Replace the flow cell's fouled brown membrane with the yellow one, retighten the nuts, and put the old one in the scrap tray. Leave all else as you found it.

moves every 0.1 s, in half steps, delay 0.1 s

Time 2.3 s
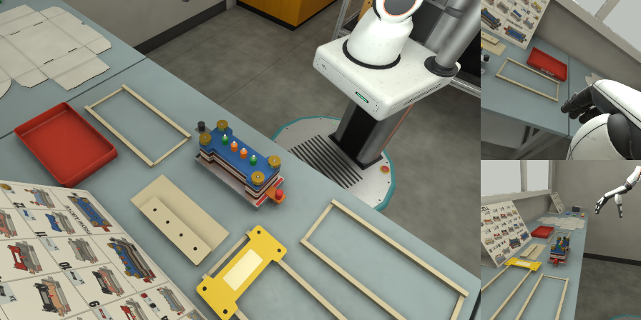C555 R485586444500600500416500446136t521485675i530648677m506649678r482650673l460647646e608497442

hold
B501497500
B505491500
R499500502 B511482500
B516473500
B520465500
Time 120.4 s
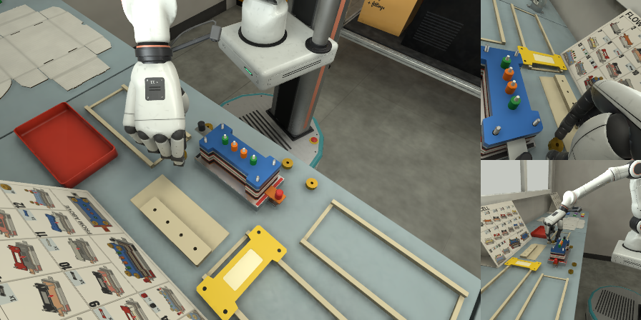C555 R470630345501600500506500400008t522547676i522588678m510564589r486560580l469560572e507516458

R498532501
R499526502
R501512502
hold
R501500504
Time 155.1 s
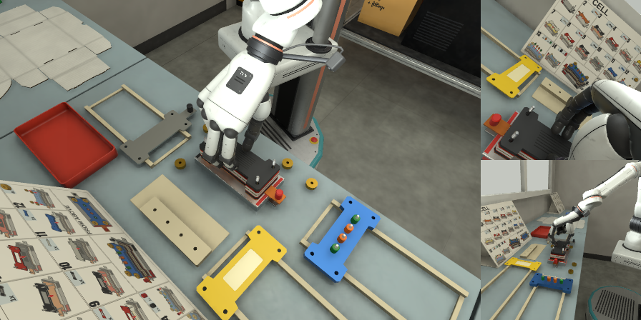C555 R502621340498600498434497425033t521540675i533593677m509596677r486560580l469560572e522513463

hold
Rt501508498i500498500m500495498l500500501
Rt501499500i500505501m500502500r500499505l501499502
R499496502t500488501i500513501m500509500r500497511l501497506
Rt500484501i500515501m500512500r500499508l501497510
R499498502m500510501r500499504l501498508
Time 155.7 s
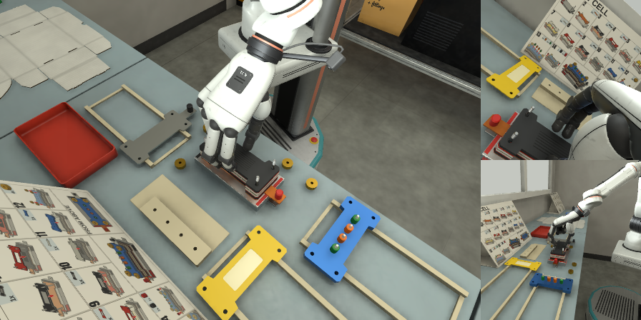C555 R502621340498600498434497425046t522534676i533602678m509602677r486558588l469557577e522513463

Rr500500503l501499505
Rl500500502
Rr500500503l500500502
Rr500499502
Rr500499502
hold
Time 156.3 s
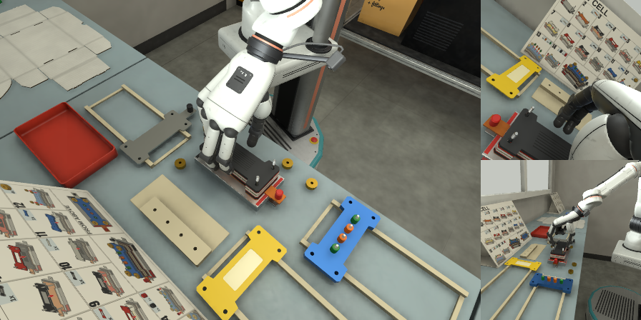C555 R502621340498600498434497425063t521524676i533608678m509609678r486557594l469556585e522513463

hold
R499506504501500498500
R501512504503500497500
R501514504505500497500
R501510504505500497500
R499506504
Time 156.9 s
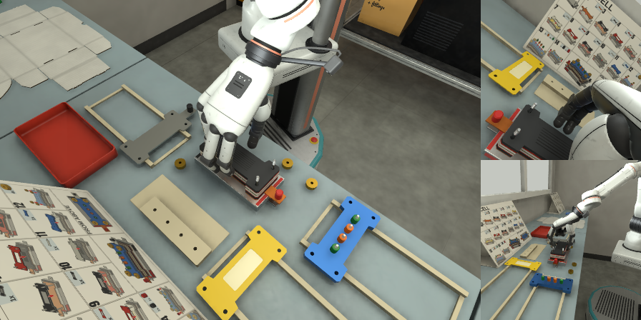C555 R503623341500600501434501425063t521524676i533608678m509609678r486557594l469556585e522513462

hold
R499498502
hold
Rt500503500i500498500m500497500
Rt500508500i500492500m500491500
Rt500512500i500488500m500487500
Rt500511500i500493500m500500499
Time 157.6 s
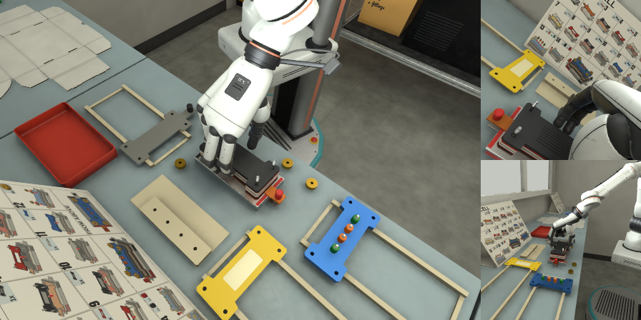C555 R503624341501600502434502425057t522527676i533606678m509606678r486557594l469556585e522513461

Rt500499500i500499500m500498499
Rt500503499i500498499m500496498r500501498l501500499
Rt501509498i499494499m500491499r500500496l501500496
Rt501515497i499491498m500490498r500500496
Rr500500496l501501496
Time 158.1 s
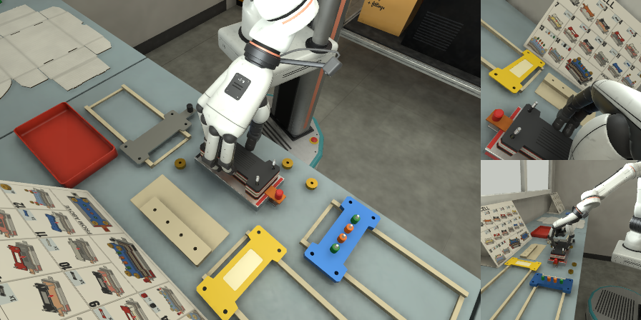C555 R503624341501600501434501425046t522533676i533601678m509600678r486557592l470556583e522513461

Ri500493499m499492498r500500496l501501496
Rr500501496
R501512504499500502500t500506499r500501496l500501497
R501512504498500501500t500507499i500496500m500492499r500501496l500501497
R500512506498500501500t500508499r500501496l500501497
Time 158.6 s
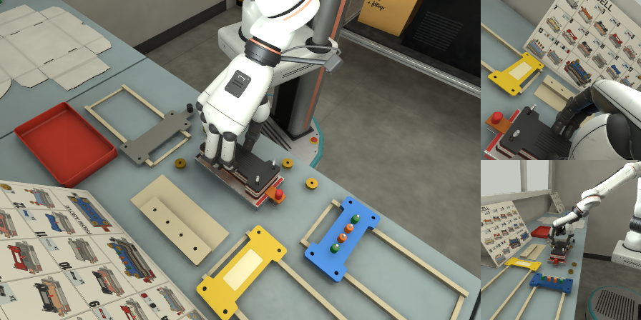C555 R503622341500600500434500425033t522541675i533594677m508596677r486558586l470557577e522513462

R498512506498500501500r500501496l500501497
R500512506499500502500t501509498i500496499m500492498l500501497
Rt501511498i500495499m500491498r499502498
Rl499501499
Ri499495499r499502499
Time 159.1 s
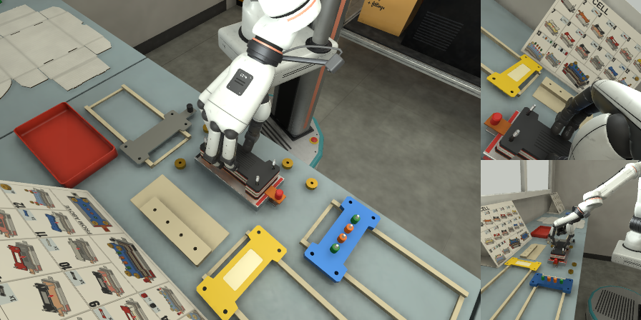C555 R503622341498600497434497425031t522541675i533592677m509595678r486559580l470559573e522513463

Rt501512497i499495499m499490497r500501499
R499498502500500500500
hold
hold
Ri500495499
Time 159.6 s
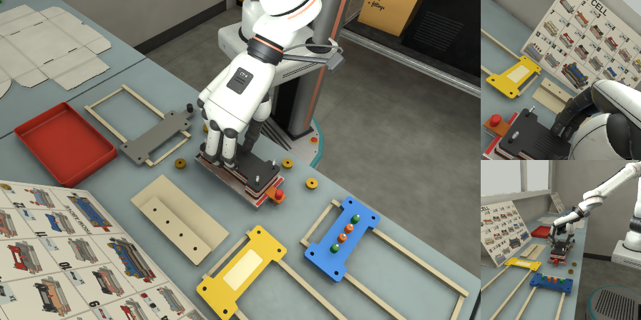C555 R503621340498600497434497425024t522546674i533589677m509594678r486561579l468560572e522513463

hold
hold
hold
R499498502500500500500t500502501i500499500
Rt500502500i500498499m500490497
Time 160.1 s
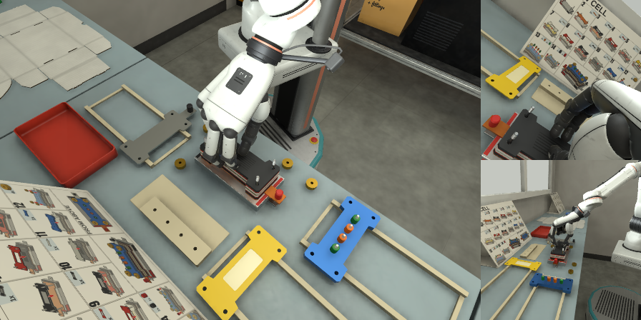C555 R502622340498600497434496425015t523553673i533586676m508592678r486561579l469560572e522513463

Ri500499500m500494498
hold
R501498502
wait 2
R501506504t499495501i500504500m500504500r500499502l501499502
R500516506502500499500t499482503i500513501m500513501r500498507l501497507
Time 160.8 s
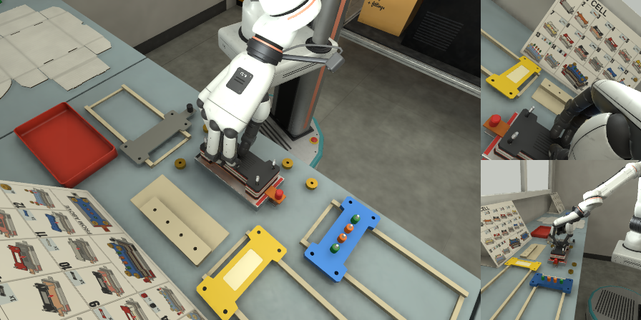C555 R502622340498600497434496425009t523555673i533585676m508586676r486561579l469560572e522513463

R500516506t498473504i501521502m500520502r500495510l501498508
R498516506t499473504i501520502m501518502r500497510l500499507
Rt499476503i501514501m501513502r500499508l501499506
Rt500485501i500504500m500504500
R499498502t500497500l501499502
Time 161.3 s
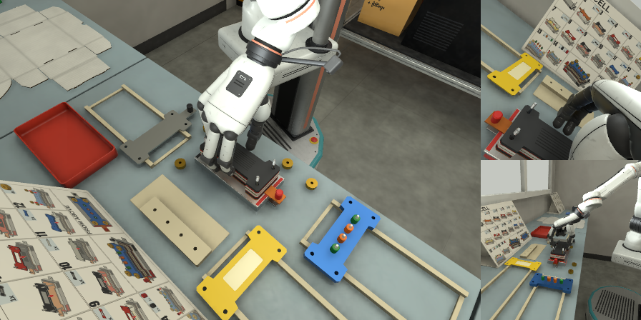C555 R503624341499600498434498425061t521526677i534608678m509608678r486557592l469557582e522513462

Rt500502500i500499500m500499500
Rt500504500
R499498502
hold
R500502500
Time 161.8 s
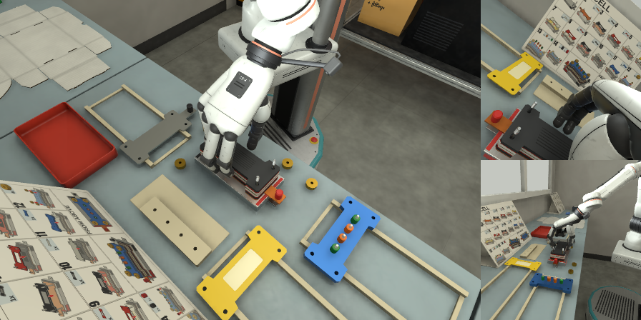C555 R503624341498600498434497425062t521525677i534608678m509608678r486557594l470556584e522513462

hold
hold
hold
Rt500505500i500495500m500495500
Rt500510500i500490500m500490500
R499498502500498500500t500512500i500488500m500488500
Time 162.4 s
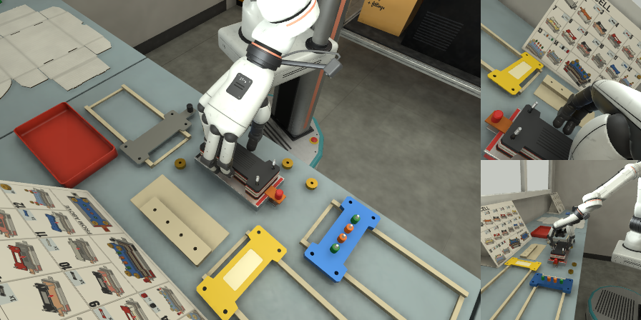C555 R503624341498600498434497425057t521527677i534605678m509606678r486557594l470556584e522513462

Rt500502499i499500499m500500499
Rt500510498i499496499m500496498r500500497l500500498
R499498502t501517496i499493498m499493497r500500496l501500496
R499494502t501519497i499491499m499491498r500500496
R499490502r500500496l501501496
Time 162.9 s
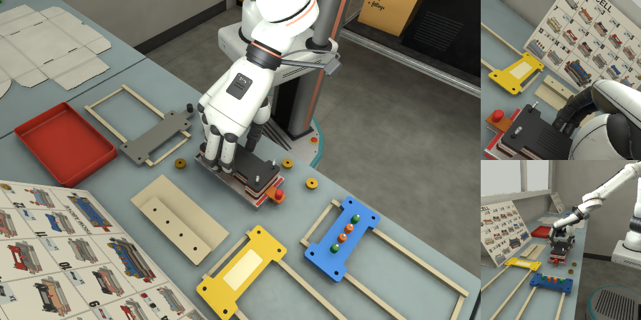C555 R503624341498600498435498424049t521531677i534601678m509601678r486557591l470556582e522513462

R499488502t501518496r500500496l501501496
R499486502i499490498r500501496
R499486502r500501496l500501497
R499486502r500501496l500501497
hold
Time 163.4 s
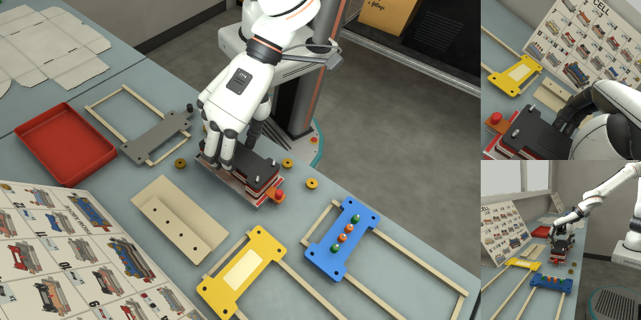C555 R502622341498600498435498424049t521532677i533601678m509602678r486558585l470557576e522513463

Ri499491498r500501497l500501497
hold
Rr499502498
R501494502
R501484502
R499472502r500502498l500501499
R499462502
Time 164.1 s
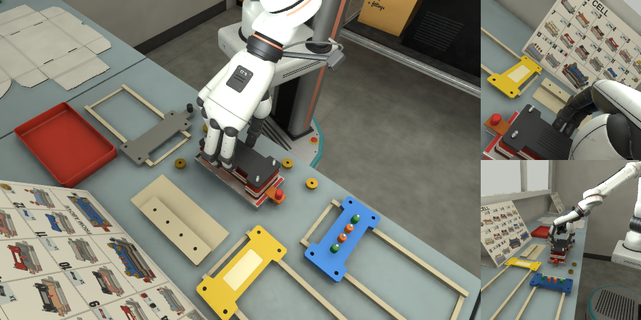C555 R503620341499600498435498424049t521531677i533601678m509601678r486560581l469559573e522512464

R497458503500502500500
R487458509500508500500
R472460517500518500500
R445472533500536500500
R421484547500554500500
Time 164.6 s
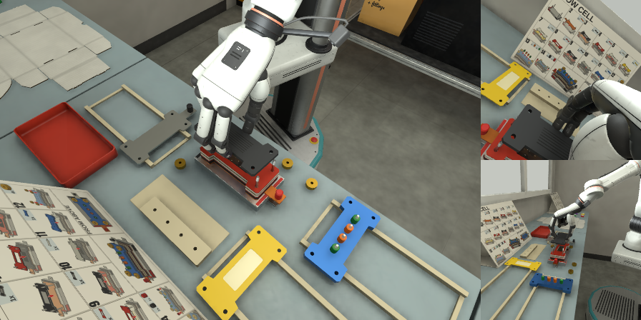C555 R500610342498600498430497429049t521531677i533601678m509601678r486561579l469560572e522511468

R401494558502566501500
R394502562501574502500
R393512564501576502500
R391524565501576502500
R394536560503572503500
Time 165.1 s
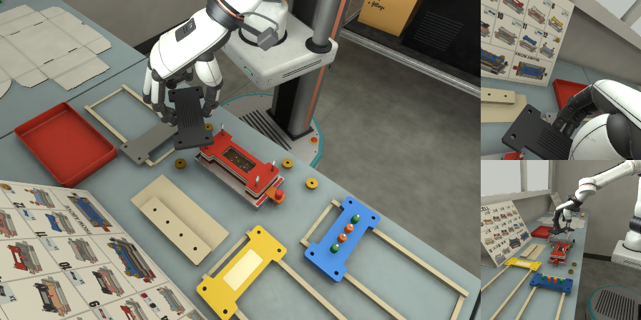C555 R474609358498600498401498484049t521531677i533601678m509601678r486561579l469560572e520512466

R399546559503570503500
R399552559503570503500
R401552558503568503500
R421550547503556503500
R443550534501540502500
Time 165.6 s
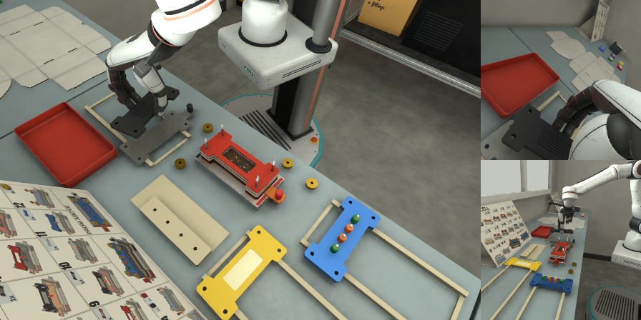C555 R446621373497600500413498549049t521531677i533601678m509601678r486561579l469560572e510517452

R469544521501522502500
R487538511502508501500
R497532503
R501526504
R501512502
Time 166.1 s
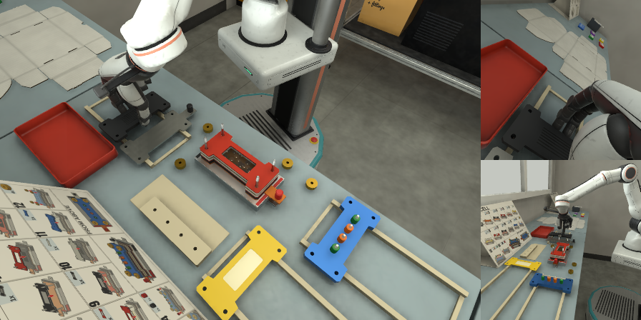C555 R438633378498600502424497565049t521531677i533601678m509601678r486561579l469560572e504523444

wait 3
Rt500509499i500495500m500496499
Rt501500500i500499500m500499500
Rt500499500i500501500m500501500
Rt500499500i500502500m500502500
R499500502t500499500i500503500m500503500
Rt500498500i500503500m500503500
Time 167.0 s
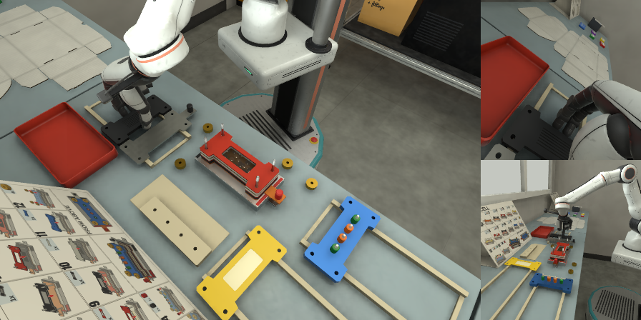C555 R438635378497600502424497565053t521529677i534603678m509603678r486561579l469560572e504523443

Rt500497500
hold
Rr500499502l500499502
Rr500497509l501497508
Rr500499507l501498505
R501496502r500499504l501498508
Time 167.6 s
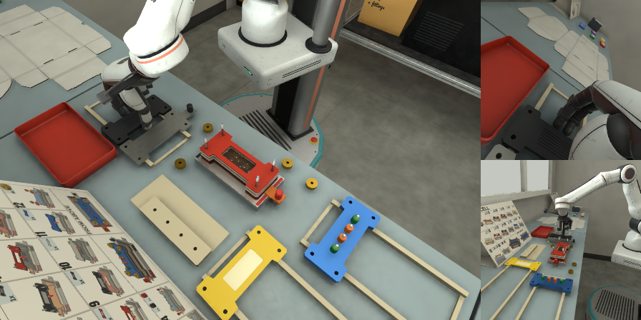C555 R437635378497600502424497565058t521526677i534606678m509606678r486559582l469558575e504523443

R501490502r500497505l501499506
R501484504r500498507
R501480504
R501480502t500501500l500500501
R500484500
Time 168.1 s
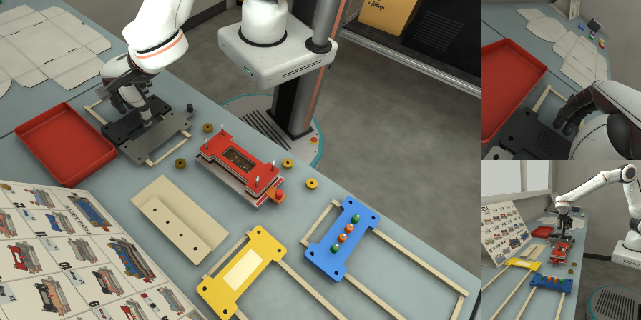C555 R438633378497600502424497565059t521526677i534606678m509606678r486557593l470556584e504522444

R499492502
hold
hold
hold
R506484500500498500500t500506500i500494500m500494500
R516470494500492500500
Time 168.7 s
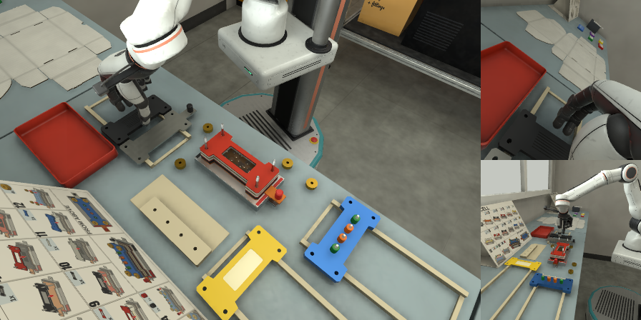C555 R438631378497600502424497565058t521527677i534606678m509606678r486557593l469556584e504522445

R538460481500476500500t500501500i500499500m500499500
R558456468500460500500t500506499i500497499m500497499r500500499l501500499
R581452456499446502500t500501500i500499500m500499500r500500501l501500500
R595452449500436500500
R602452445500432500500r500500501
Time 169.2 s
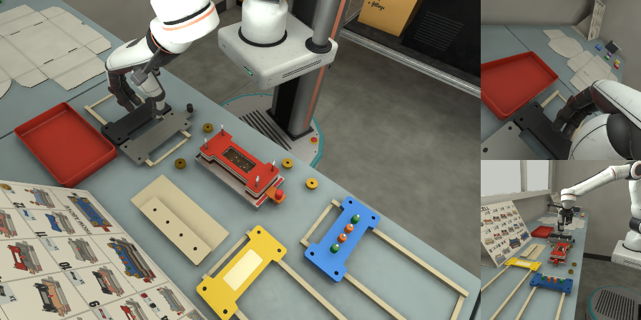C555 R450621370496600501409496541044t521534676i534600678m509600678r486557593l470556584e512517452

R605450442498430499500
R605456442499430498500
R603464441499430498500
R608478438499428498500
R608494440499430496500
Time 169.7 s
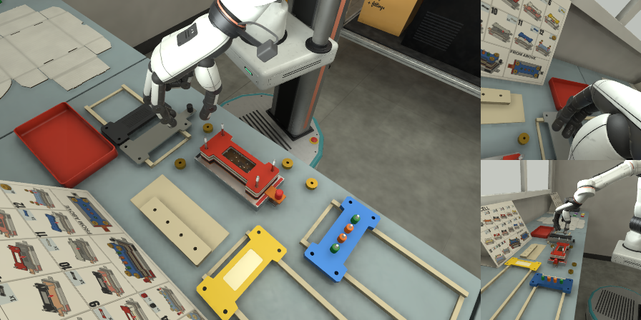C555 R479609354495600500403495474046t521533677i534600678m509600678r486557594l470556584e521512465

R600504444497434495500
R581508454497444497500
R554518469497462497500
R530532481497478497500
R512538493497490495500
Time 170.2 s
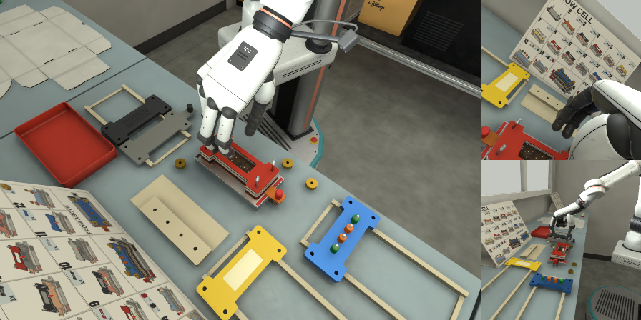C555 R503610340495600499431496428046t521533677i534600678m509600678r486557594l470556584e523512465

R502538501
R497534503
R497528503
R497516503
hold
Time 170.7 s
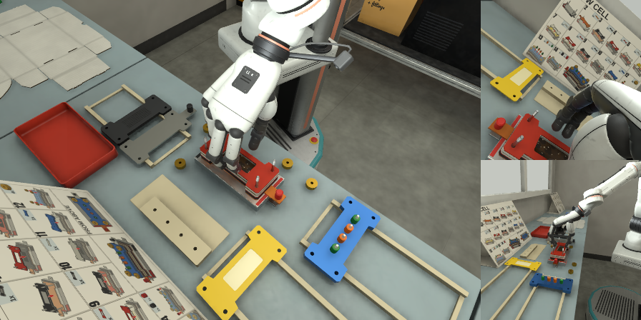C555 R505620339498600498434497425046t521533677i534600678m509600678r486557594l470556584e523513462

hold
hold
R499504502
R498510499
R498512499
R499510502
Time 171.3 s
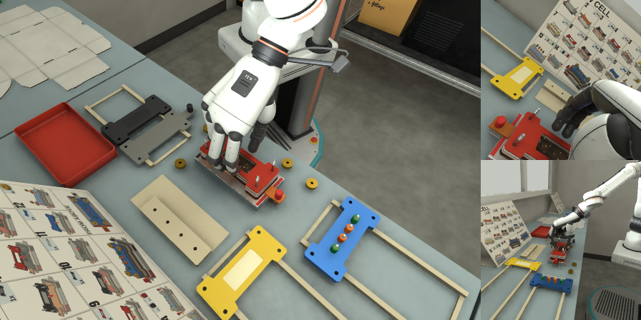C555 R504622339498600498434497425046t521533677i534600678m509600678r486557594l470556584e523513461

hold
hold
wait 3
Rt500501500i500496500m500497500
Ri500494500m500494500
Ri500494500
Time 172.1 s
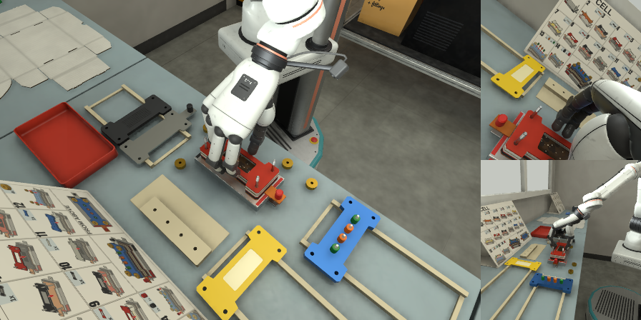C555 R504624339498600498434497425045t521533677i534599678m509600678r486557594l470556584e523513461

Ri500494500m500494500
Ri500495500m500494500
Rt500506499i500497499m500497499r500500499
Rt501511498i499496498m500494497r500500496l500500497
Rt501514497i499495498m500493497l500500496
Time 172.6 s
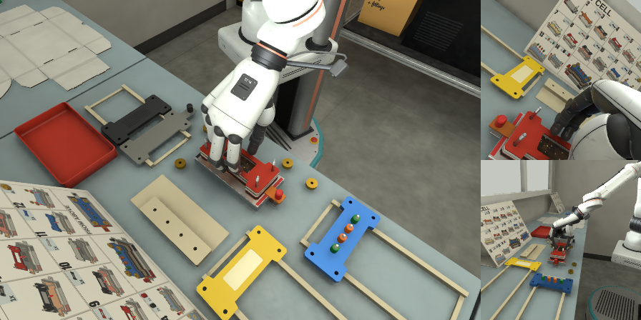C555 R504623339498600497434496425037t521534677i534591678m509594679r486557594l470556584e523513461

Rr500500496l501500496
Rr500500496l501501496
R501498502r500500496
R501494502r500501496l500501497
R499492502r500501496l500501497
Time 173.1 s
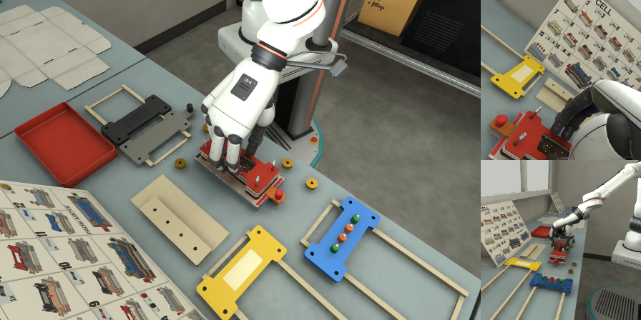C555 R504623339498600498434497425032t521539676i534592678m509595679r486557587l470557578e523513461

R499488502
R499484502r499501496l500501497
R501482502
R501480502
R501478502r500502498l500501498
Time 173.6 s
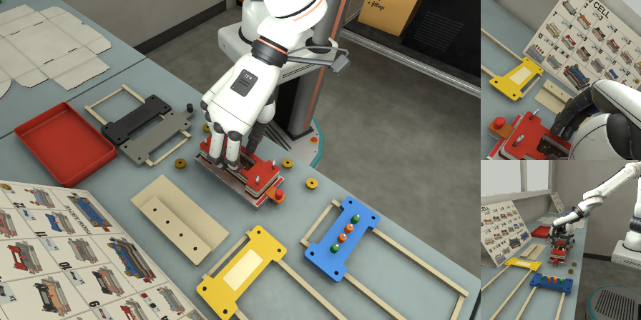C555 R504621339498600498434497425032t521539676i533591678m509595679r486558582l470558574e523513462

R501476502
R501474502
R501474502r499502499
R501476504
R499476502
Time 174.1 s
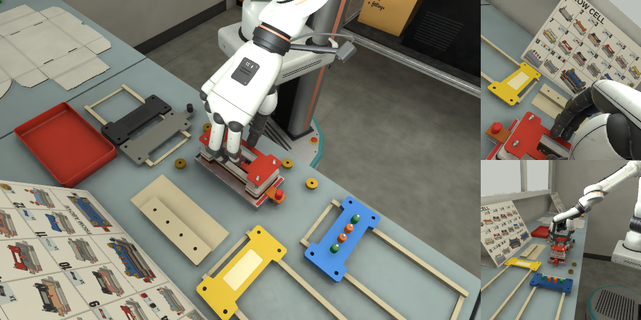C555 R504615339498600497434496425030t521540676i533587676m509595679r486560580l469559572e523512464

R499476502
R499478502
R502486499
R505498495
R505512497
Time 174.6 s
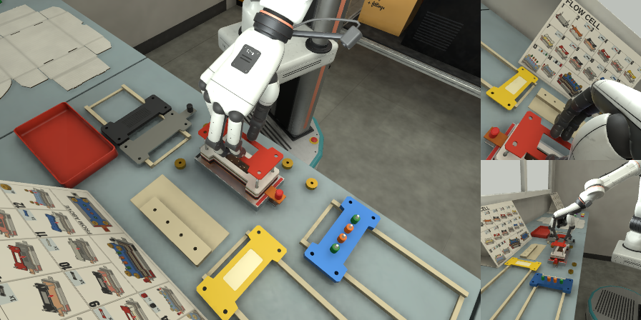C555 R505610339498600497434496425029t522540676i533586676m509595679r485561579l469560572e523512466

R502518501
R499514502
hold
hold
hold
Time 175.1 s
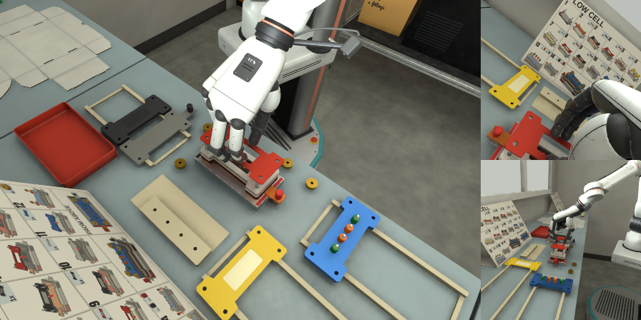C555 R505613338498600498434497425029t522540676i533586676m509595679r485561579l469560572e523512464

Rt500506499i500502501m500494497r500500501l500500501
Rt500497500i501510501m500502498r500497504l500500504
Rt500488501i501519502m500510499r500499507l501497509
Rt500485501i501520501m500513500r500498508l501496510
Rt500488501l501498504
Rr500500503l500500502
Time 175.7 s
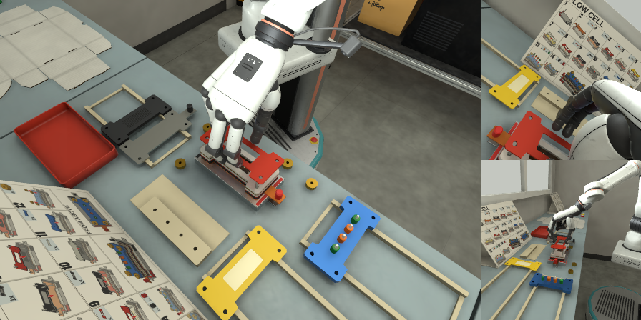C555 R505613338498600497434497425052t521530677i534604678m509604678r486559587l469556580e523512464

Rt500498500r500500503l501500502
hold
Rr500500503
Rr500499502l501500501
Rr500499502
Rl500500501
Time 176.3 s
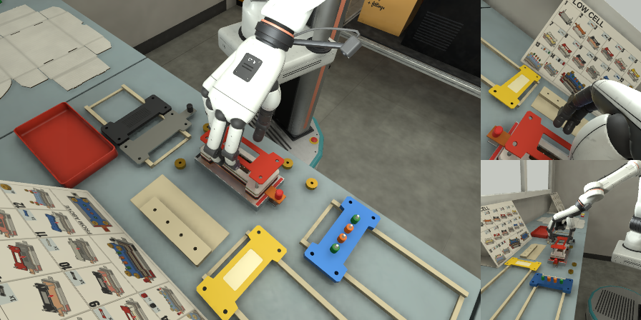C555 R505613338498600498434497425062t521525677i534608678m509608678r486558593l470556584e523512464

R499502504
R494508507
R491512510
R491512510
R494510509501500498500
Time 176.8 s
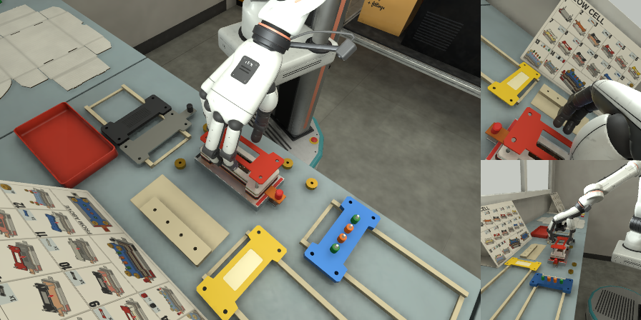C555 R504615339498600498434497425062t521525677i534608678m509608678r486557593l469556585e523512464

hold
hold
hold
Rt500506500i500495500m500494500
R499498502499498502500t500512500i500489500m500488500
Rt500512500i500488500m500487500
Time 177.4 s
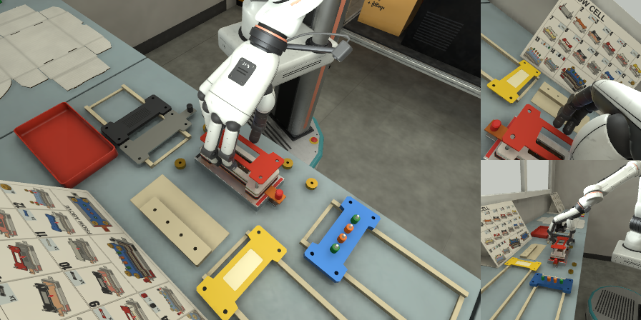C555 R504616340498600498434497425056t521528677i534605678m509605678r486557593l469556585e522512464

Rt500502499i500497500m500498499
R499494502t500506498i499500499m500499498r500500499l501500499
R499490502t501513497i499498499m499497498r500500496l501500496
R499488502t501516497i499495499m499494498
R501490504r500500496l501501496
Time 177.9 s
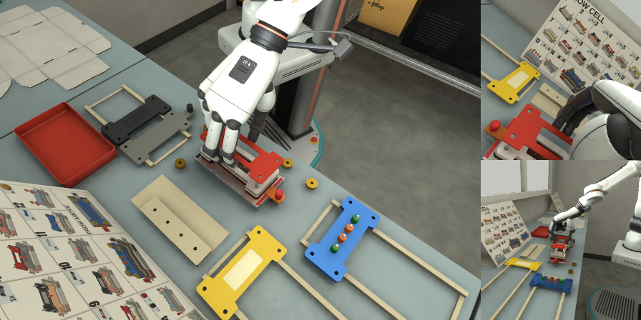C555 R504615340498600498435497424050t521531676i534602678m509602678r486557591l470556582e522512465

Ri499492499m500491498r500500496l501501496
R499496502r500501496
Rr500501496l500501497
Rr500501496l500501497
R499496502
